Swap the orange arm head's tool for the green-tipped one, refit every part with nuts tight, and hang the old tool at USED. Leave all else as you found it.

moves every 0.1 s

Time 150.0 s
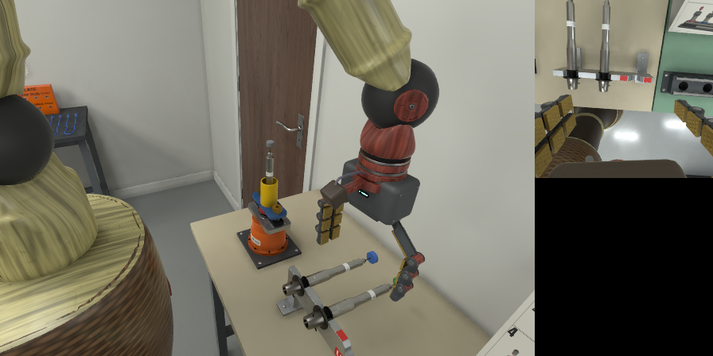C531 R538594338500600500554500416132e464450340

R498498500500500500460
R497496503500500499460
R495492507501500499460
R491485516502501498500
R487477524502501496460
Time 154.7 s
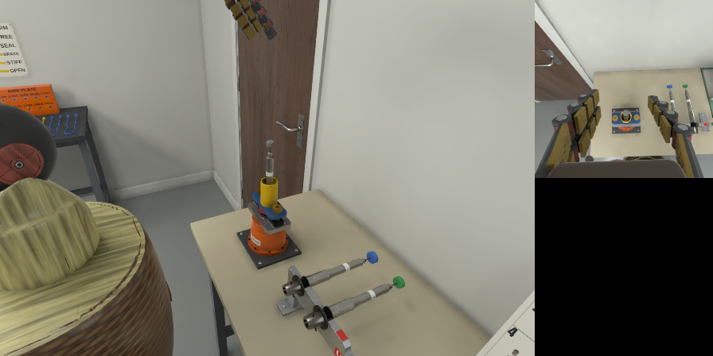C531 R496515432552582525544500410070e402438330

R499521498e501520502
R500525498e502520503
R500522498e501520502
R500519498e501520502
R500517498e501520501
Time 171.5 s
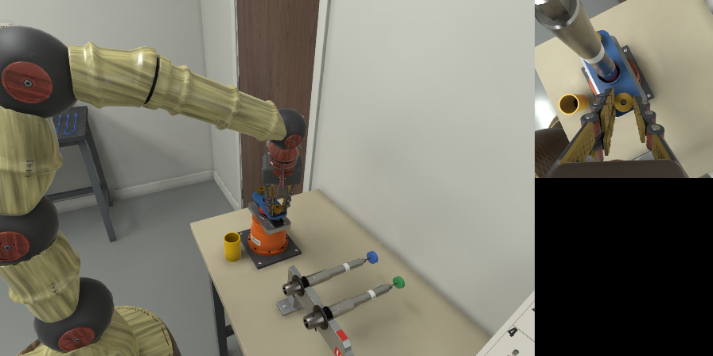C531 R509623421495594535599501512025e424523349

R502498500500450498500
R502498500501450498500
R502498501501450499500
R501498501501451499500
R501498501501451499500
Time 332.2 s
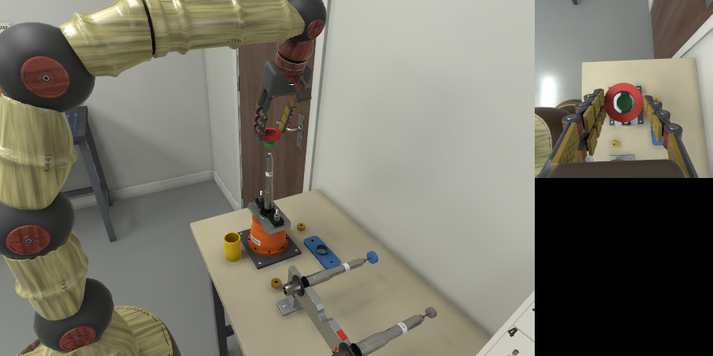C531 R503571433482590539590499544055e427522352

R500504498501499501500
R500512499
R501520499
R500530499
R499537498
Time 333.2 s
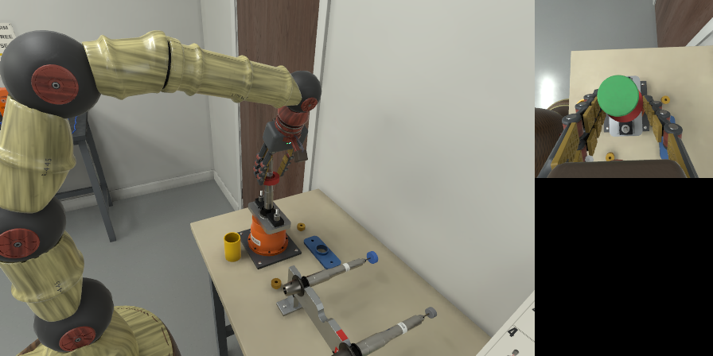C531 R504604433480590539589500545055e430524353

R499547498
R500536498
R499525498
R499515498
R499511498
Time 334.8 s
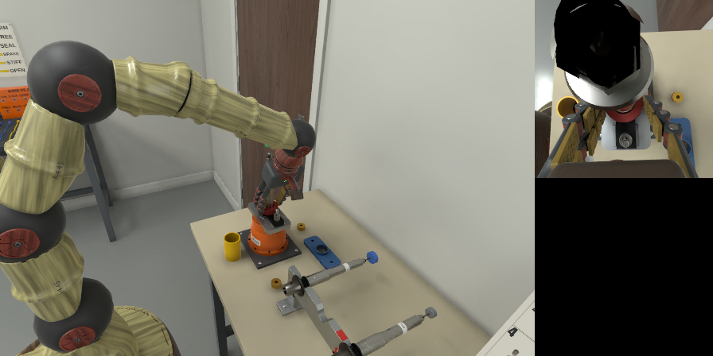C531 R504629433481590540590500544056e434527356

hold
hold
hold
R499496498
R499494498
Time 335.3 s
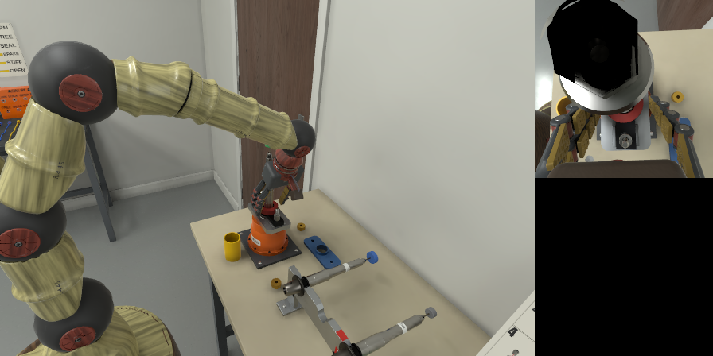C531 R504629433481590539590500544072e434527356

R501490496499500500500
R503486491
R508485483498500499500
R512486472497500498500
R518492466496500498500
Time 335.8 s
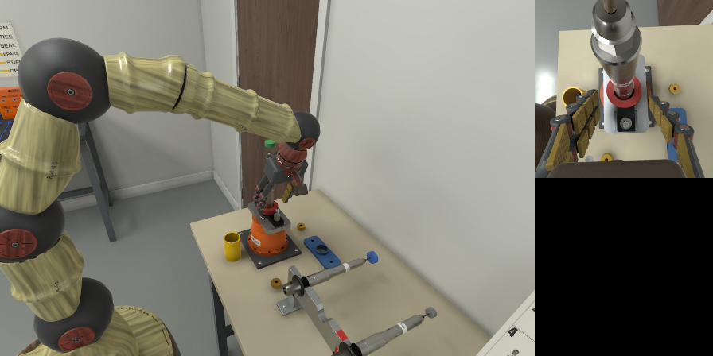C531 R506624428482591537590500545072e432526353

R523500465495500498500
R529512471494500497500
R534520479494500497500
R537527488494500497500
R540532496494500497500
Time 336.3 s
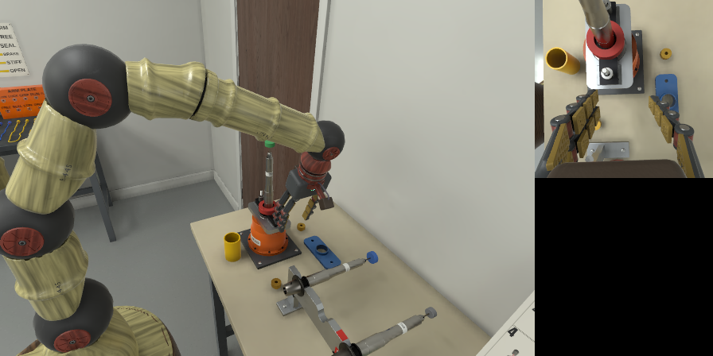C531 R522630414486595528590500544072e441529355

R541535501494500496500
R542535502494500496500
R540534501494500496500
R537534501495501496500
R531531502496501496500
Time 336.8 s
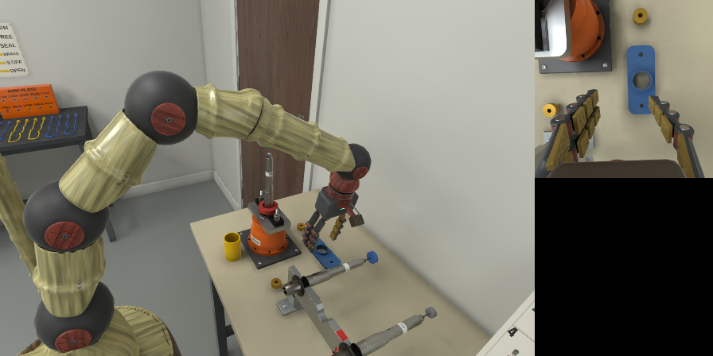C531 R543648414490598518590501544072e461539363

R523526501497500497500
R514519501498500498500
R506513500
R502506500
hold
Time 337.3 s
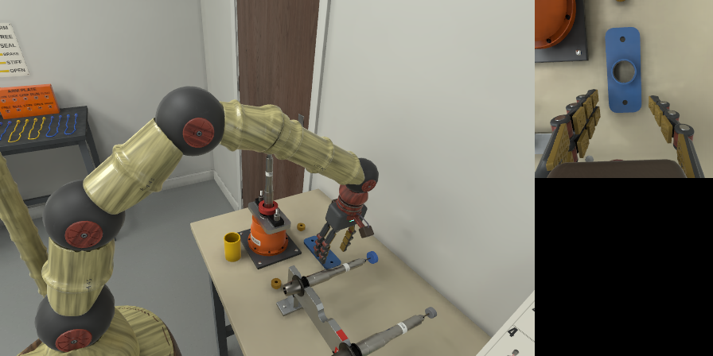C531 R550658415492599515590501544072e468544366

R499499499500500499500
hold
R499499500
R500501500
R500505500
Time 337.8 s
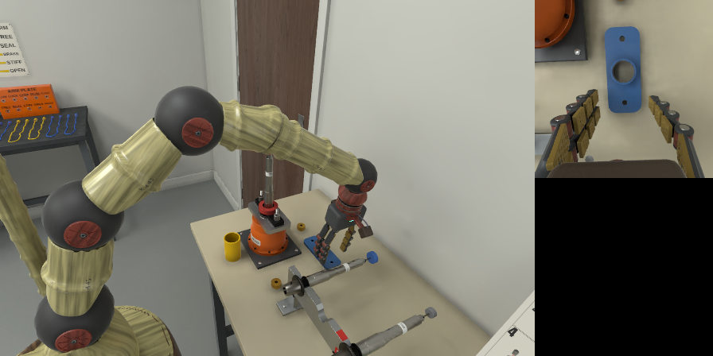C531 R550658415493599515590500544072e468544367

R500510499
R499514499
R499514499500500499500
R499510500
R500504500
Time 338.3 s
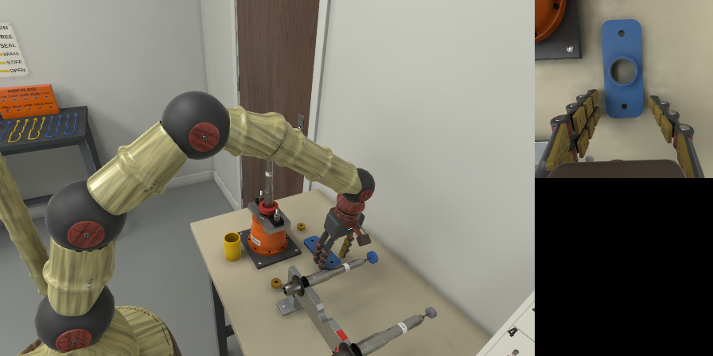C531 R550665415493599515590499544072e470546368

hold
hold
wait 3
R498498500
hold
hold
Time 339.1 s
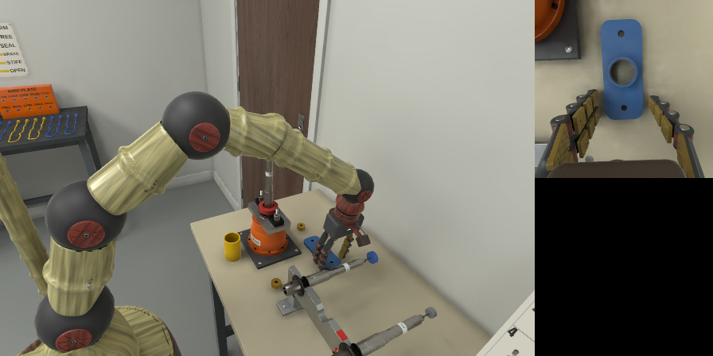C531 R550665415494599515590499544072e470546368

hold
R500499499500500500470
hold
hold
R499498500
hold
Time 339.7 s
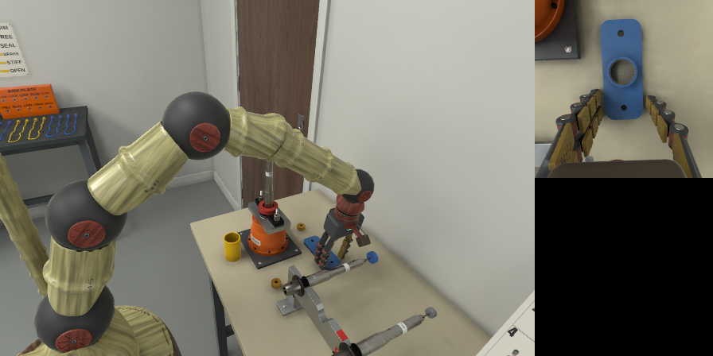C531 R550665415493599515590499544060e470546368

hold
hold
hold
hold
hold
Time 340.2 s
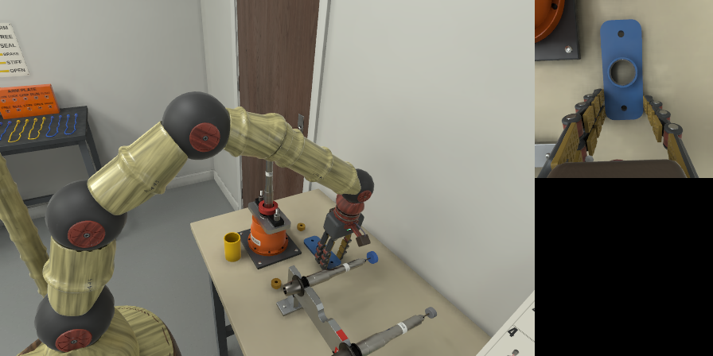C531 R550665415493599515590499544055e470546368

R499498499
R499495499
R499490499
R497480500
R494470501
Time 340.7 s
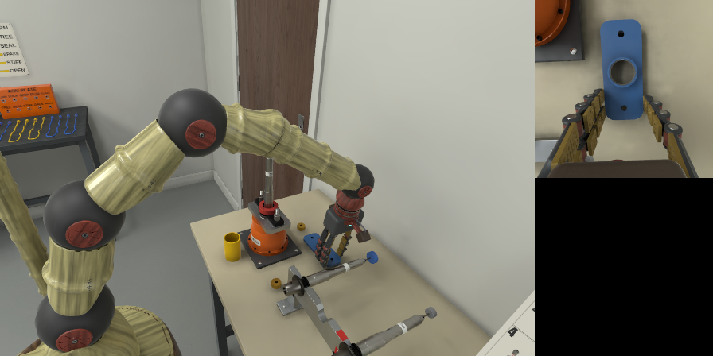C531 R549661415494599515590499544055e469545367

R491456501
R489448501
R488443501
R487443502
R487442502
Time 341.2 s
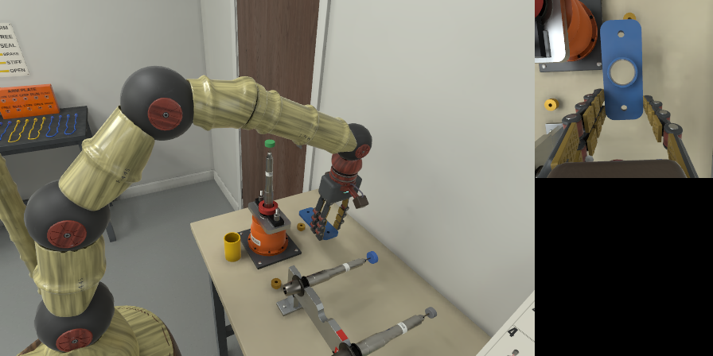C531 R544637416494599515590499544055e458536364

R487442502
R487441502
R487441502
R487442502
R487442502
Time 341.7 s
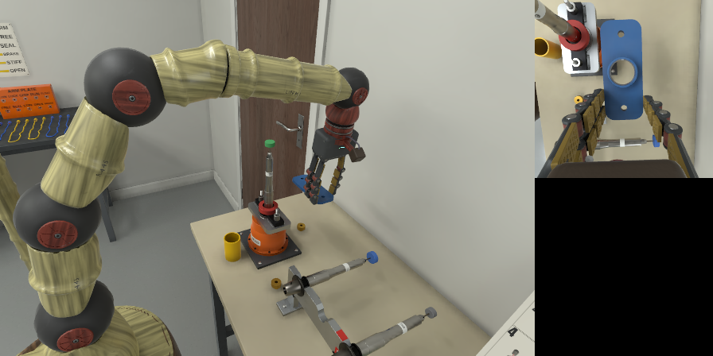C531 R537605418494599515590499544055e448530360

R487441502
R487441502
R486443502
R484446502
R478454503
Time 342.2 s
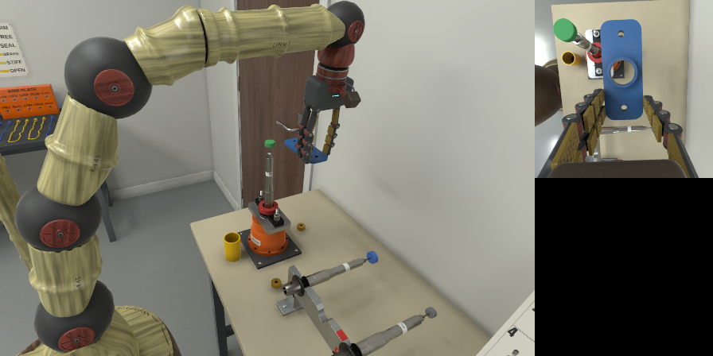C531 R529577419494599514590499545055e443526359

R470464505
R461478507
R457488508
R462498507
R471503505
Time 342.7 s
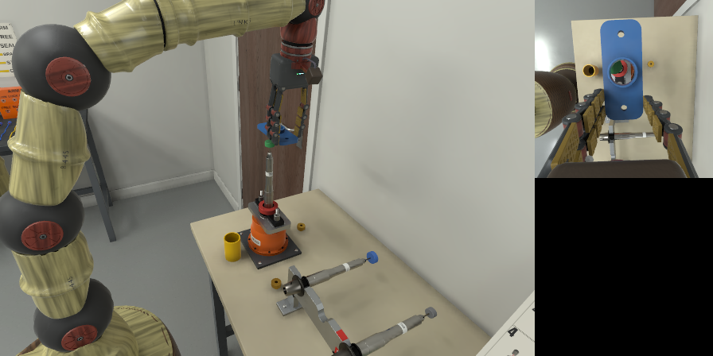C531 R512570423494599514590499545055e431522356

R484505502
R493504500
hold
hold
R499498498
